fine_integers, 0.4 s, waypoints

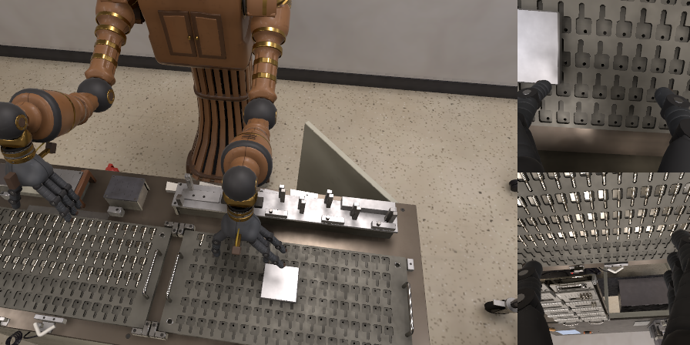R 762 -231 982, 34 1 -94, -1 100 1, 126, tips 0 -75 145, 23 74 147, 0 74 147, -23 74 147. L 778 247 871, 32 1 -95, 0 -100 -1, 108, tips 0 64 146, 23 -102 129, 0 -62 147, -23 -102 129. Camera 1099 355 1758, -54 -9 -84, -14 99 -2
76228,-23054,98156,-100,27972,128,12610,0,-7530,14509,2303,7363,14674,0,7363,14674,-2303,7363,14674,77811,24666,87060,-30877,86,-5059,10838,0,6396,14558,2303,-10248,12934,0,-6212,14695,-2303,-10243,12896

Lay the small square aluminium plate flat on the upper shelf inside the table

76235,-23034,98142,-100,27977,120,12610,0,-7528,14510,2303,7361,14675,0,7361,14675,-2303,7361,14675,81536,35090,87016,-30937,51,-5428,11429,0,6709,14556,2303,-10243,12943,0,-6504,14691,-2303,-10256,12883
